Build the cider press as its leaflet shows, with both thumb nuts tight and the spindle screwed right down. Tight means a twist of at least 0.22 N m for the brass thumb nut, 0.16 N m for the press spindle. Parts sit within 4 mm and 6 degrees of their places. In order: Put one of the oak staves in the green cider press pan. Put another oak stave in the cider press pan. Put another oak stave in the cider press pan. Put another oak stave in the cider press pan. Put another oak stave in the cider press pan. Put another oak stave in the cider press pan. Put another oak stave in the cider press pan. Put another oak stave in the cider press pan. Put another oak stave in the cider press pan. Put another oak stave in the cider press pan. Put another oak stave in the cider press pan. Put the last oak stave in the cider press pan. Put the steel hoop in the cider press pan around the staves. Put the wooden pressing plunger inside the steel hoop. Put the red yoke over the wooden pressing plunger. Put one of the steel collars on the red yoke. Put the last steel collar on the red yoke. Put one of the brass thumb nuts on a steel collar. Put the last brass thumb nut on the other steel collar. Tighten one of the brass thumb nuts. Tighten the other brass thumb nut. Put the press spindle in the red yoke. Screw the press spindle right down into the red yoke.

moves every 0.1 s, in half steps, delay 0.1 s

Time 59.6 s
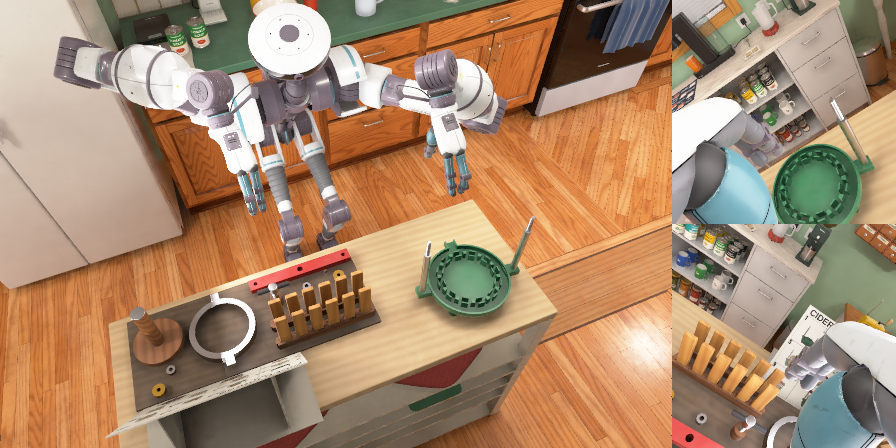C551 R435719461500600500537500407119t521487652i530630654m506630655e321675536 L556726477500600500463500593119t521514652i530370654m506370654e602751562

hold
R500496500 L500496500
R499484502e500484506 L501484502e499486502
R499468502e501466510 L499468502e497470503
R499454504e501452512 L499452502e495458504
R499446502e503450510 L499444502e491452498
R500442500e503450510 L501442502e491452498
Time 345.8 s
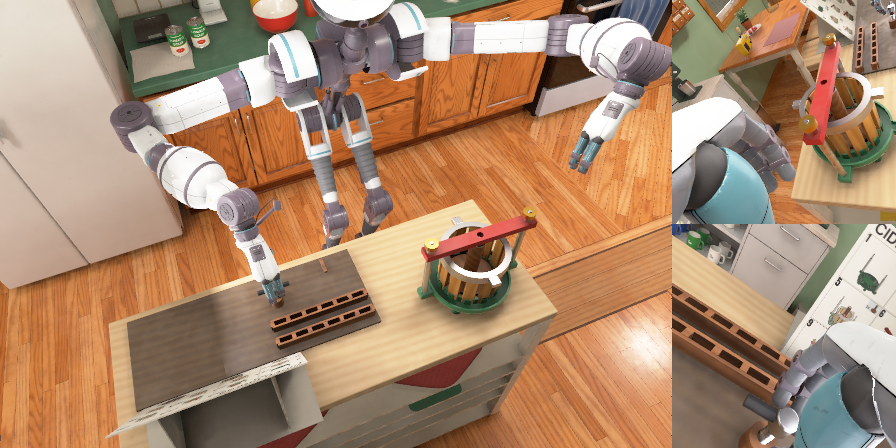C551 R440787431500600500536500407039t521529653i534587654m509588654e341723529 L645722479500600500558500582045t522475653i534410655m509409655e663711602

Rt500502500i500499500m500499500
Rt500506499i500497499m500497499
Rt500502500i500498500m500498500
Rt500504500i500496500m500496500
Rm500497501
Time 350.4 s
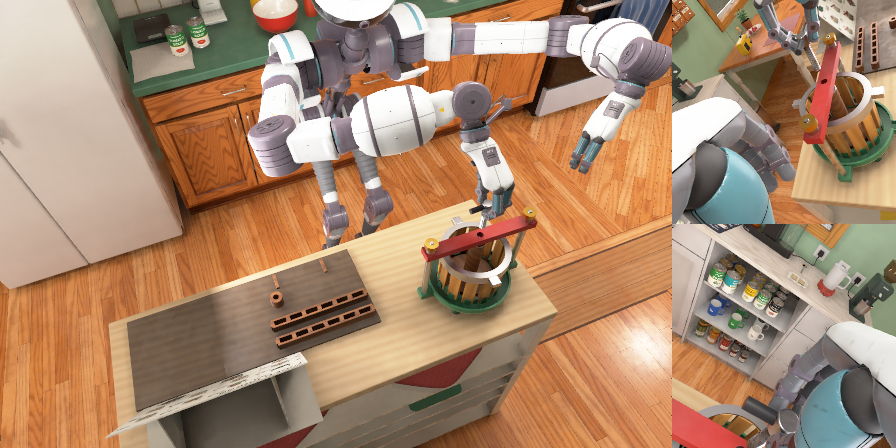C551 R577722443499600500534500406016t522540653i534578654m509577654e454693469 L645722480499600500558501582045t522475653i534410655m509409655e663711602

R498516501
hold
Rt502513496i498493498
hold
hold
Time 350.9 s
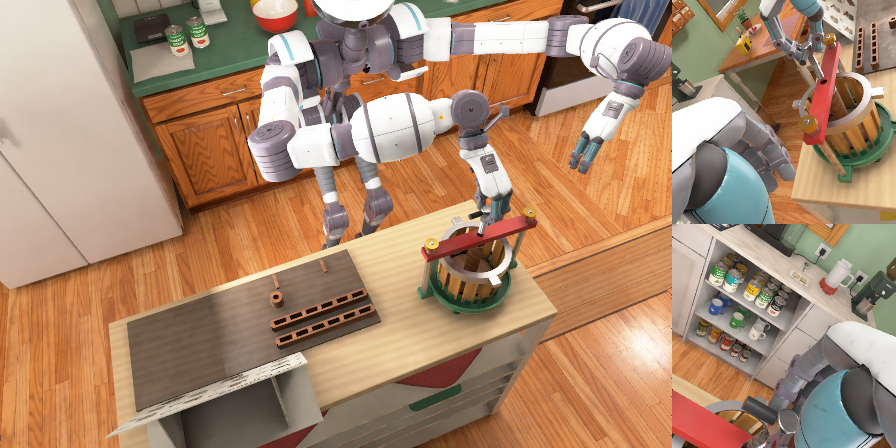C551 R577726443500600500534500406016t522540653i534578654m509577654e454696468 L645722480499600500558500582045t522475653i534410655m509409655e663711602

R500500500501504502500
R500500500502506506500
R502502501
R502502501
R500504500
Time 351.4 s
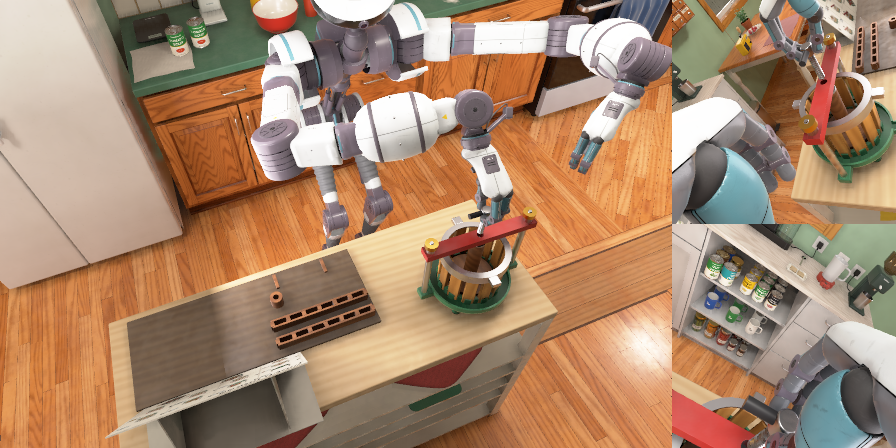C551 R577727443498600501531502405016t522541653i534578654m509577654e456695468 L645722479499600500558500582045t522475653i534410655m509409655e663711602

R498504499
R500506500
R502506501
R502506501
R500506500
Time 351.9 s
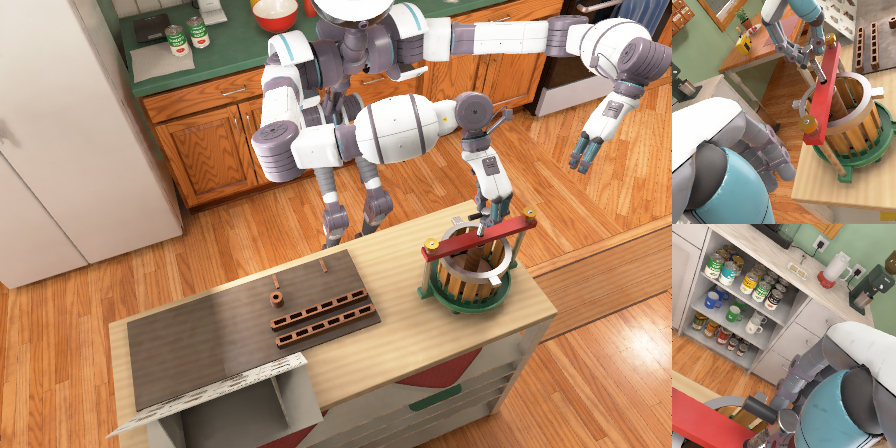C551 R577728443498600501531501405016t522541653i534578654m509577654e456696468 L645722479500600500558500582045t522475653i534410655m509409655e663711602

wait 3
R499500498t501509498i499494499m500496499
Rt500503499i500498499m500499499
Rt500499500i500501500m500501500
hold
Ri500501500m500501500
R500500500t500499500i500501500m500502500
Rt500498500i500503500m500503500
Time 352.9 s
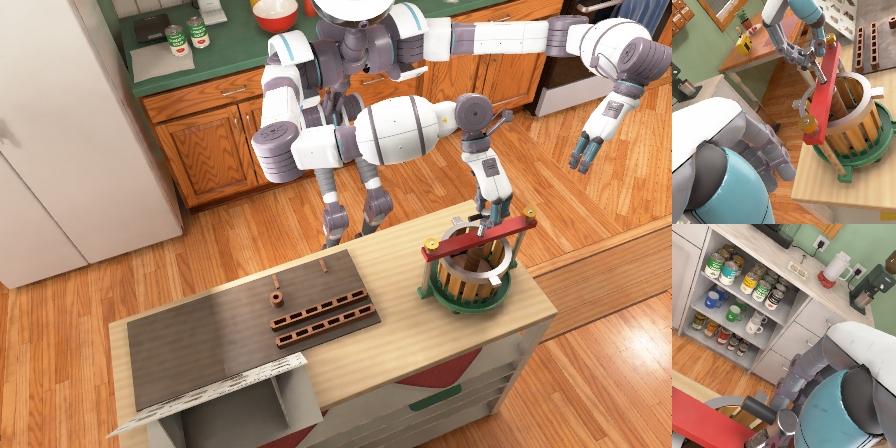C551 R577729443498600501531501405020t522538653i534580654m509578654e456697468 L645722480499600500558500582045t522475653i534410655m509409655e663711602

Rt499492500i500507500m500507500
Rt499489500i500510500m500510500
Rt499488500i500511500m500512500
Rt500488500i500511500m500512500
Rt500489500i500511500m500511500
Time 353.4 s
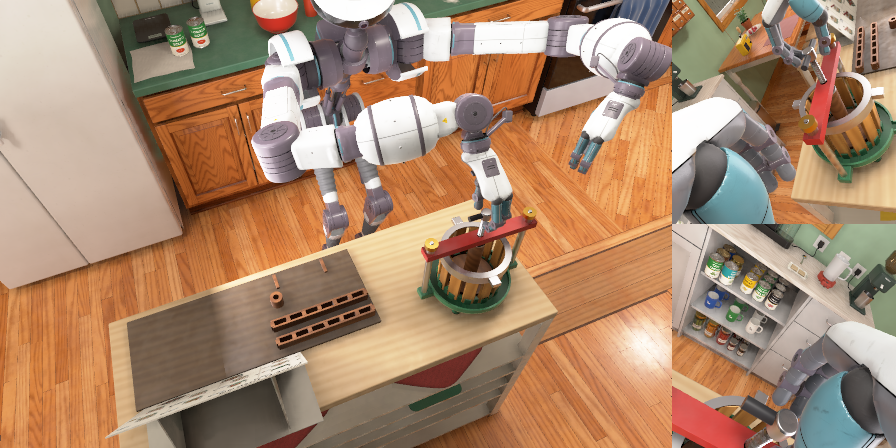C551 R577729443498600501531501405044t521526653i534591654m509590654e456697468 L645722479499600500558500582045t522475653i534410655m509409655e663711602

Rt500488500i500512500m500511500
Rt500488500i500512500m500511500
Rt500488500i500511500m500511500
Rm500508500
Ri500503500
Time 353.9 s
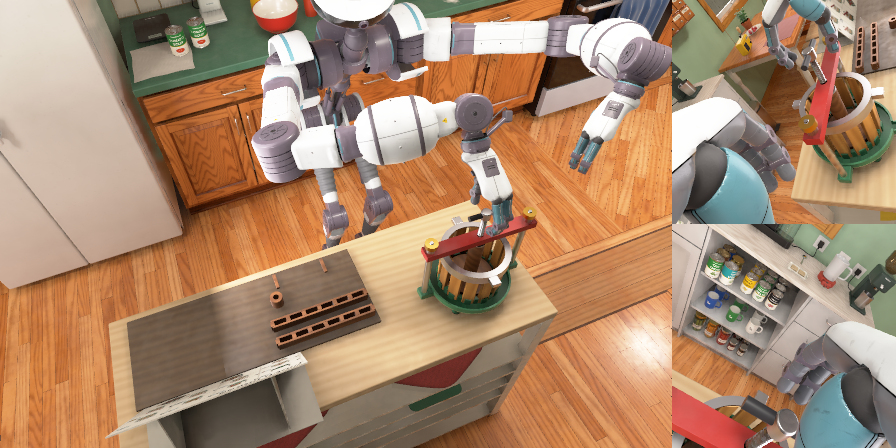C551 R578729443498600501531501405079t521509653i534609655m509607654e456697468 L645722480499600500558500582045t522475653i534410655m509409655e663711602

hold
R503500497
R521498486499498498500
R540498474499496496500e526500503
R544500479
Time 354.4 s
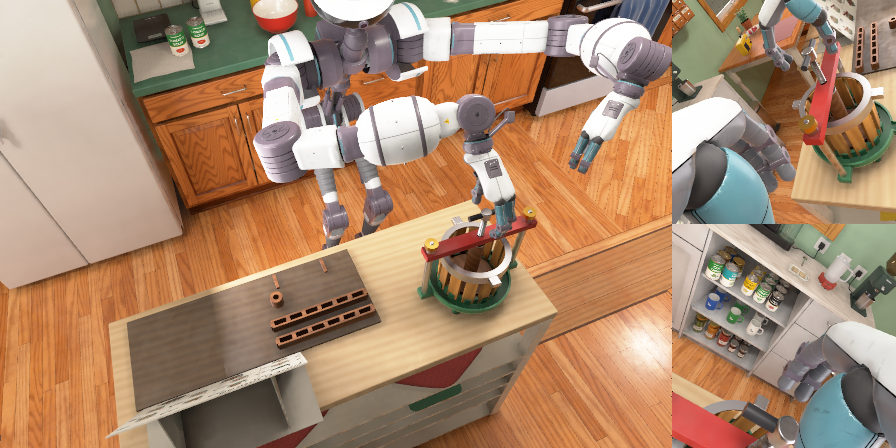C551 R580729441498600501532501405084t521506653i534611655m509610654e457697468 L644721480500600500558500582045t522475653i534410655m509409655e663711602

R538500489499498498500
R539500482499500498500
R539498463
R529500443
R511502432e513504502
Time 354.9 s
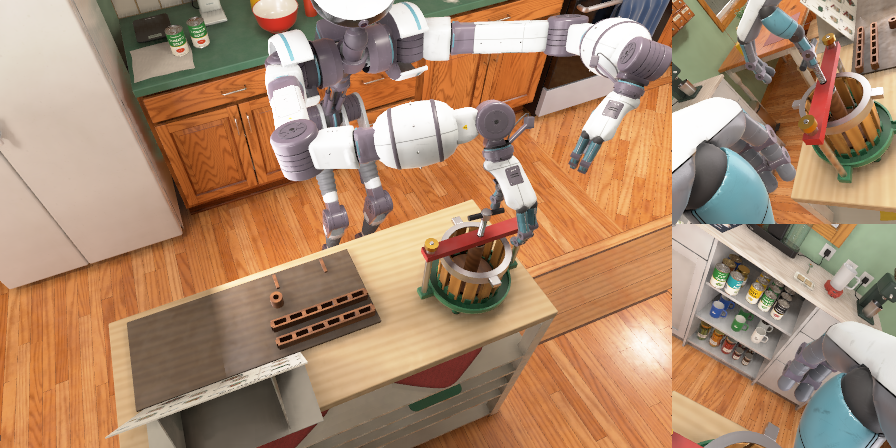C551 R590729434499600501533501406085t521505653i534611655m509610654e467697469 L645721480500600500558500582045t522475653i534410655m509409655e663711602

R484502432e491500498
R462502440t500502500
R439504464
R430496487t499502500
R428500517
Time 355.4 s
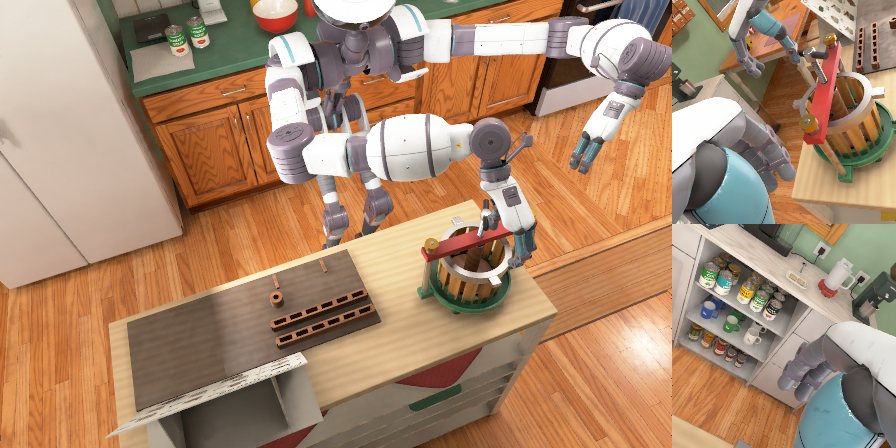C551 R583729421500600500533501405084t523506653i534611655m509610654e464698468 L645722479499600500558501582045t522475653i534410655m509409655e663712601

R439500539t498500500e432496495
R463498559
R488498566
R518506568t499498500
R540504557t500497500
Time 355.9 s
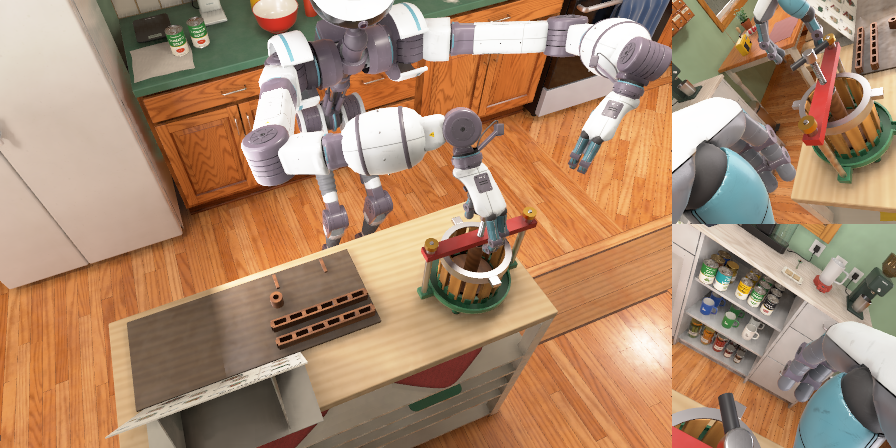C551 R573729433500600500533499406082t521508653i534611655m509610654e450698467 L644722480500600500558500582045t522475653i534410655m509409655e663711602

R559502539e558490506
R568500518t501497500e563486509
R567500488
R559500466t502499500
R538508445
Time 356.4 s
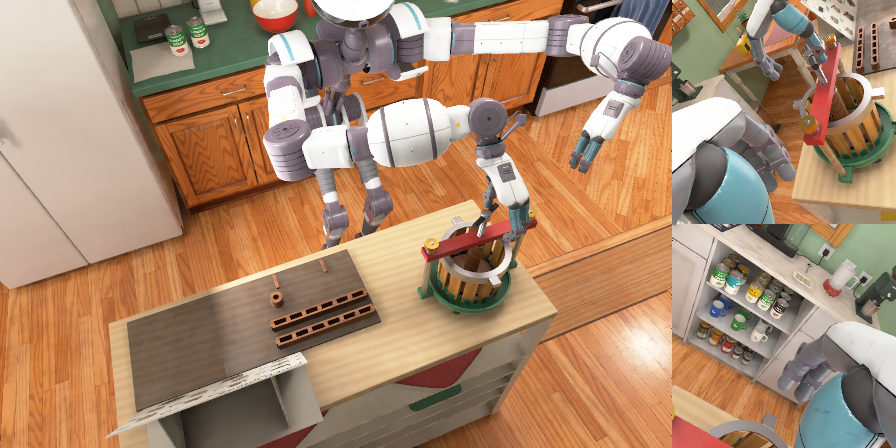C551 R587729438500600500533501406086t520504653i534611655m509610654e463696468 L645721480500600500558501582045t522475653i534410655m509409655e663711602

R518506432t502502500
R490504430
R465504439t501503500e471508494
R444504460t500503500e445504491
R432502482t499503500e435502490
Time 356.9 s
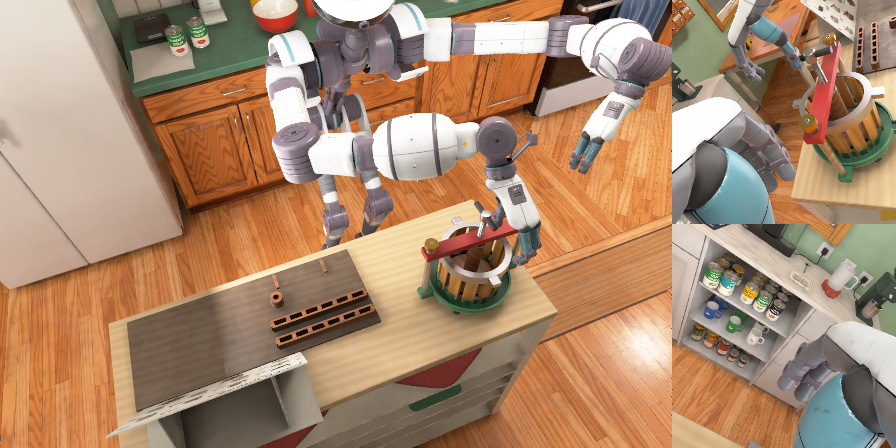C551 R587731423499600501533501406086t523504653i534611655m509610654e467699469 L645722479499600500558501582045t522475653i534410655m509409655e663711602

R432498510
R439498533t498501500
R460500556t497500500
R484500565t497499500
R514500569t498498500e505488503
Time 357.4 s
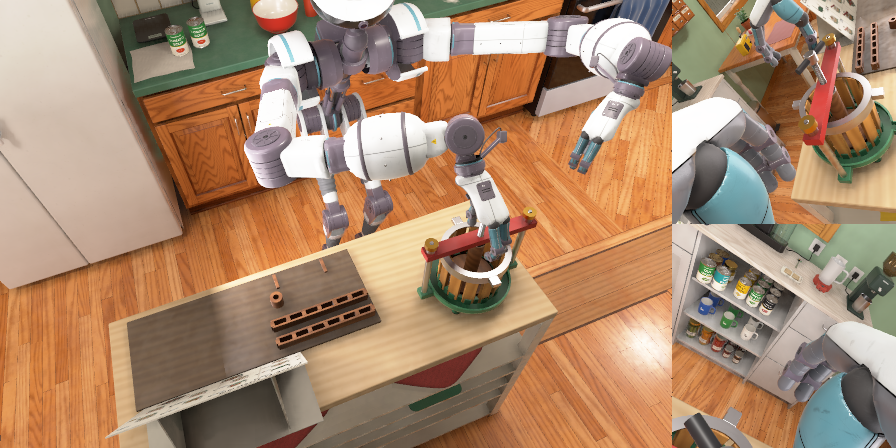C551 R573730429500600500533500405081t521509653i534611655m509610654e451700467 L644722479499600500558500582045t522475653i534410655m509409655e663711602

R535500561t499497500
R556500542t501497500
R566504520t502497500
R568504490
R561504467t503499500e561498509
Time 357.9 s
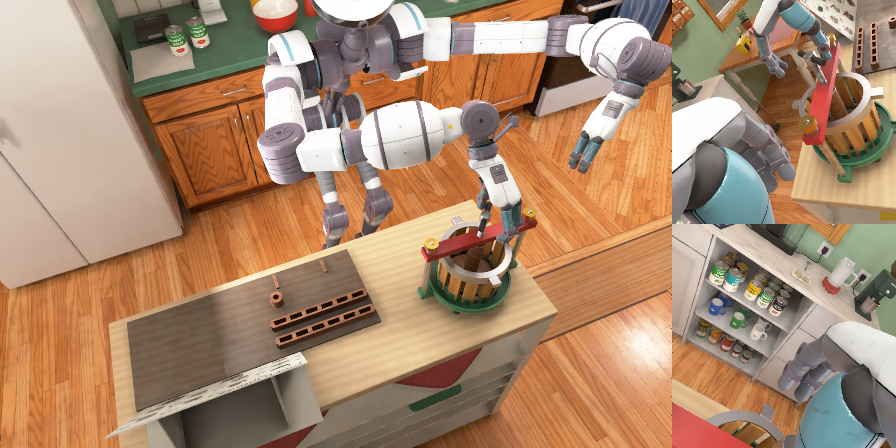C551 R584731439500600500533500406085t519505653i534611655m509610654e459698468 L645722480500600500558500582045t522475653i534410655m509409655e663711602

R542502446e546500507
R520498434e528502504
R490496430t501502500e498506499
R469498438e476506495
R472498460t500503500e474504495
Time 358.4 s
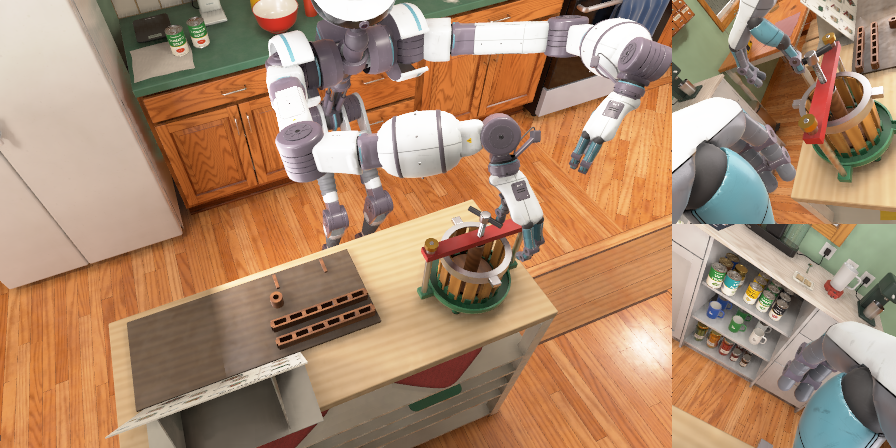C551 R590731425499600501533501406086t523503653i534611655m509610654e469698469 L645722480499600500558500582045t522475653i534410655m509409655e663711602

Re487502498
R500502500t499502500
hold
Rt498501500
Rt499500500
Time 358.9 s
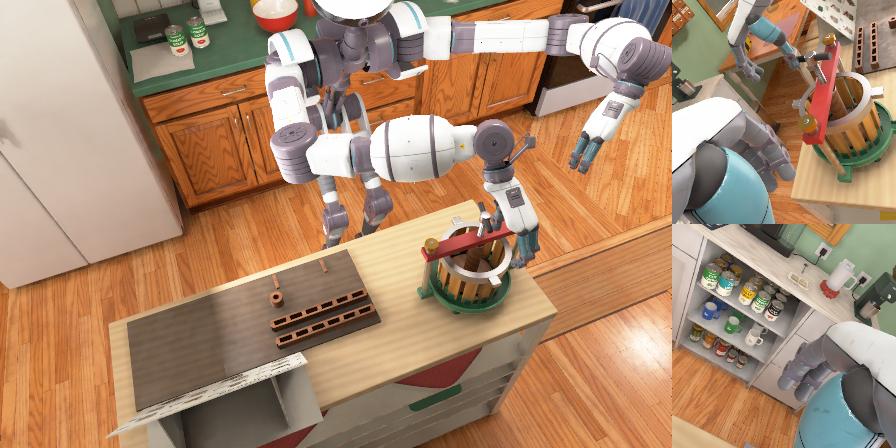C551 R588731422500600500533500406084t522506653i534611655m509610654e466699468 L645722480499600500558500582045t522475653i534410655m509409655e663710602

hold
hold
R500498500
hold
hold
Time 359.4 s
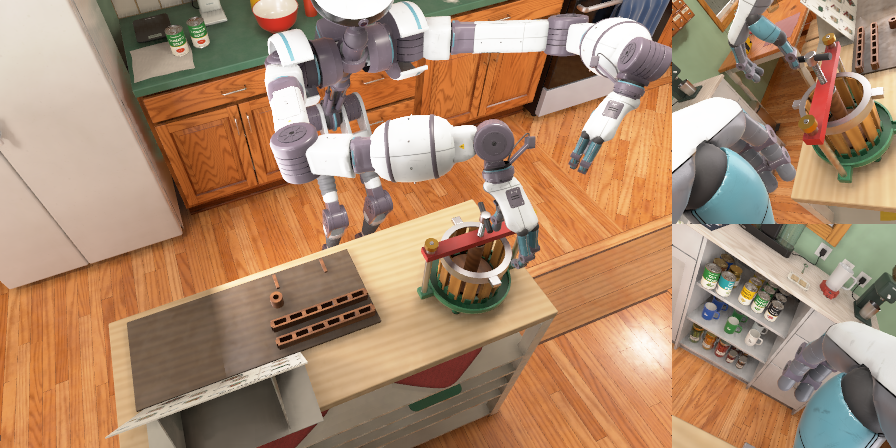C551 R587731422500600500533500406084t522506653i534611655m509610654e466699468 L645722480499600500558500582045t522475653i534410655m509409655e663710602

hold
R471502494
R441502490
R426504503
R433502528t498499500e429502492
R455502553e449496496
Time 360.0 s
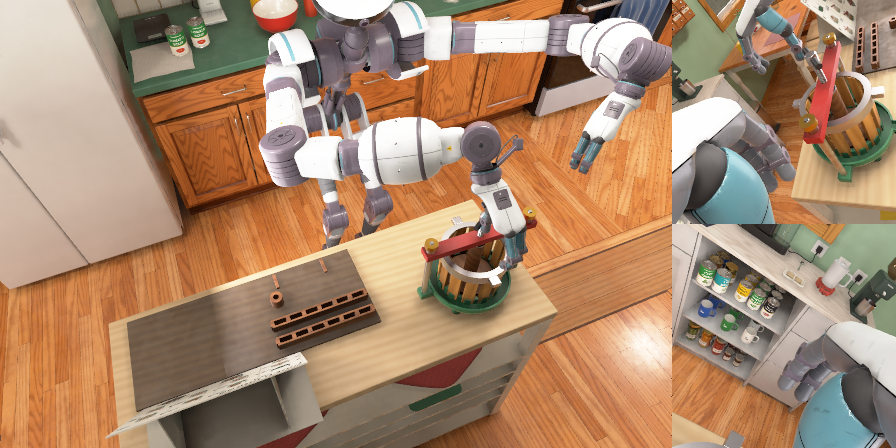C551 R579731421500600500533500405083t523507653i534611655m509610654e458700467 L645722480499600500558501582045t522475653i534410655m509409655e663710602

R481500568t498498500e473494500
R513500571e502494501
R535500561t499497500e526492503
R554502540e547492505
R565504523t501498500
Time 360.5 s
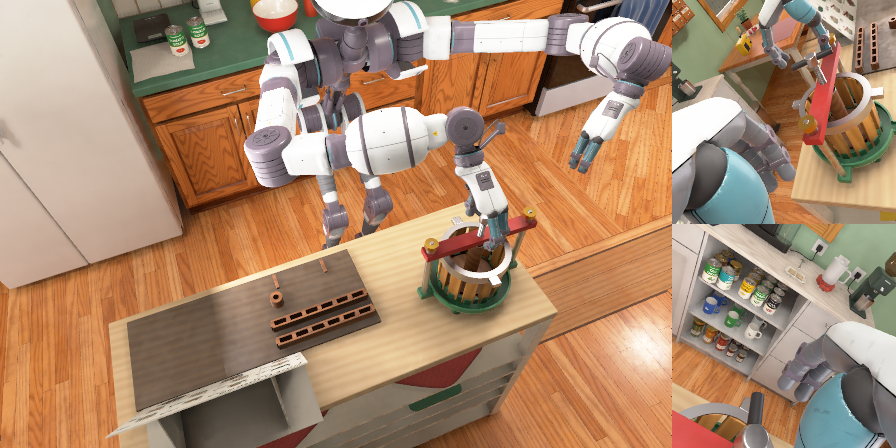C551 R576731436500600500533500406084t520506653i534611655m509610654e452699467 L645721480499600500558500582045t522475653i534410655m509409655e663710602

R567504495
R561502474t503500500
R542502452
R522500439e526502503
R494500431t502503500
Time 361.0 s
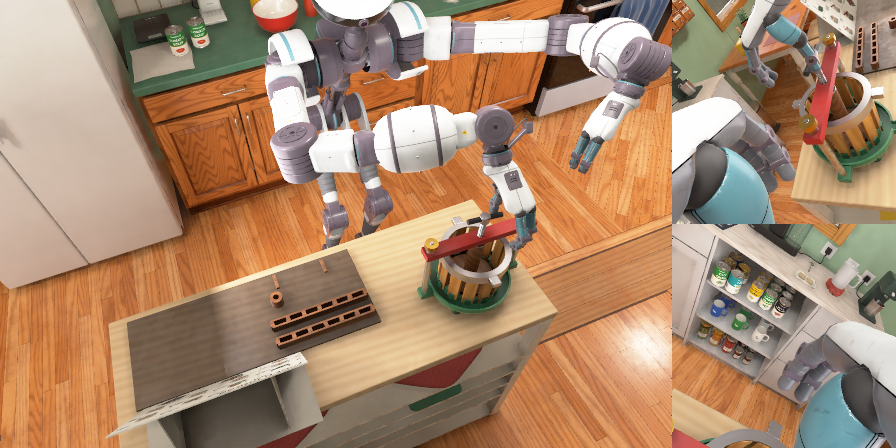C551 R590732434499600501533501406087t521503653i534611655m509610654e467699469 L645722480500600500558500582045t522475653i534410655m509409655e663710602

R470500434
R448504451t500504500
R438504472t499503501e438502489
R434504501t498502501
R436502525t497501500
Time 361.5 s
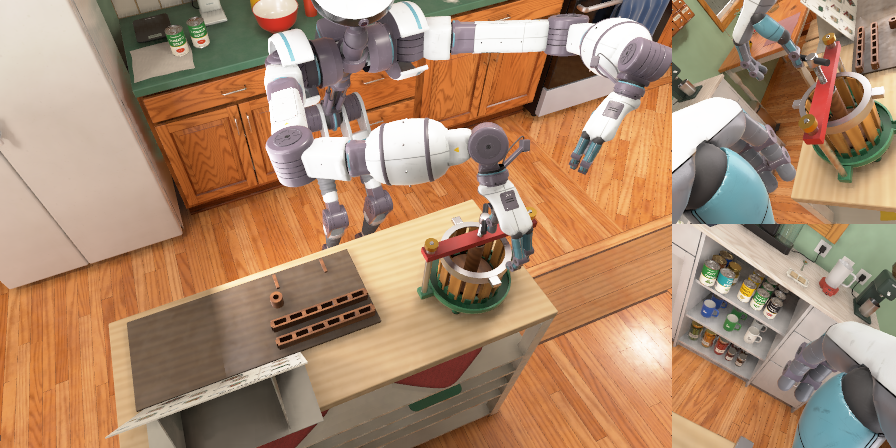C551 R583732421500600501533501406083t524507653i534611655m509610654e462700468 L645722479499600500558500582045t522475653i534410655m509409655e663710602

R455500551t497499500
R476502566
R504504570t498497500e494494500
R527502565e520490503
R550502550t500497499e549490504
